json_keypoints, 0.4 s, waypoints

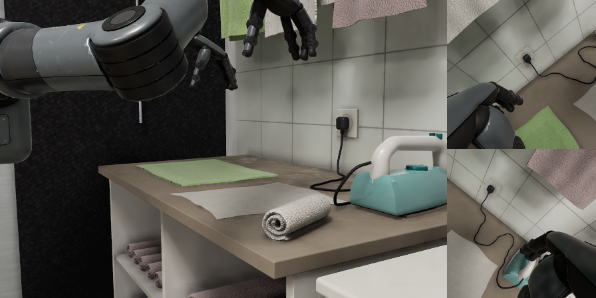R 542 -295 1168, 0 0 -100, 100 0 0, 96, tips 17 -13 122, 29 106 124, 6 107 125, -18 107 121. L 602 76 1123, 0 0 -100, -100 0 0, 96, tips 17 13 122, 29 -106 123, 6 -107 125, -18 -107 121. Camera 64 -979 1072, 47 88 -10, 88 -47 -1
{"right": {"points": [542.5, -295.5, 1287.5, 484.4, -295.5, 1167.6, 600.4, -295.5, 1167.5], "thumb": [16.8, -12.7, 121.9], "index": [29.1, 105.9, 123.5], "middle": [5.6, 107.0, 124.6], "ring": [-18.0, 106.8, 121.1]}, "left": {"points": [601.7, 76.4, 1243.0, 543.6, 76.4, 1123.0, 659.6, 76.3, 1123.0], "thumb": [16.8, 12.6, 122.0], "index": [29.1, -106.0, 123.5], "middle": [5.6, -106.9, 124.6], "ring": [-18.0, -107.0, 121.0]}}

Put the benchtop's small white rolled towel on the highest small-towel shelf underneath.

{"right": {"points": [543.4, -294.7, 1283.2, 493.5, -297.2, 1162.3, 597.7, -297.1, 1164.2], "thumb": [16.8, -1.7, 123.9], "index": [28.0, 94.9, 124.5], "middle": [5.6, 96.0, 124.6], "ring": [-17.0, 95.8, 121.1]}, "left": {"points": [604.0, 78.7, 1243.0, 549.6, 75.5, 1124.1, 653.7, 77.2, 1122.0], "thumb": [16.9, 1.6, 123.9], "index": [28.1, -95.0, 124.5], "middle": [5.6, -94.8, 124.6], "ring": [-17.0, -94.8, 121.0]}}
